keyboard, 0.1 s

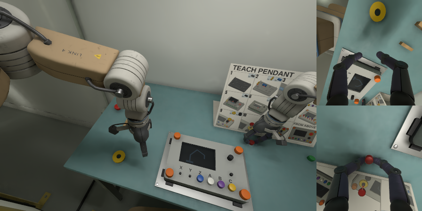R 416 546 307, 0 100 0, -100 0 2, 19, tips 0 -18 146, 0 17 147. L -57 457 241, 0 100 0, -27 0 96, 34, tips 0 26 146, 0 -25 147. Base. Camera 563, 0 72 69, 100 0 0

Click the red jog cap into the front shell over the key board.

R> r7 x14
